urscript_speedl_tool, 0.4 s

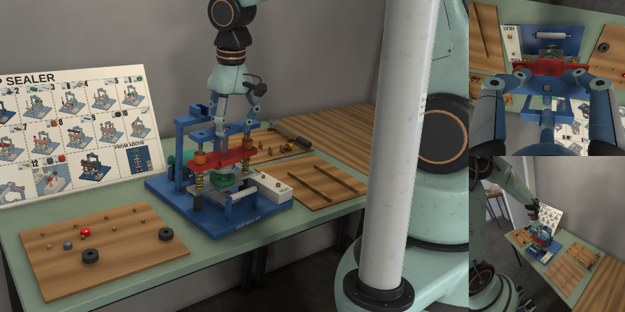R 14 359 906, 4 100 7, -98 5 -21, 53, tips 0 -37 148, 31 19 145, -26 16 151. Base. Camera 571, 3 43 90, 100 -7 0

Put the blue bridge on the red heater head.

speedl(in_tool([0.000, 0.001, 0.013, 0.00, 0.00, 0.00]), a=5)
rq_move(186)
set_thumb([0.000, 0.000, 0.000])
set_index([0.000, 0.000, 0.000])
set_middle([0.000, 0.000, 0.000])
set_base([0.000, 0.000, 0.000])
